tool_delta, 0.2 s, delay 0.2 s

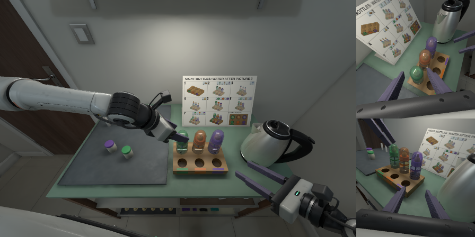R 261 466 195, -47 47 75, 85 1 53, 63. L 5 379 309, 50 79 35, 57 0 -82, 72. Base. Head 12 44. Camera 556, 0 69 72, 100 0 0

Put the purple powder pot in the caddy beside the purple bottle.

R500500500 L460456460506492491500 B500500500 E499500
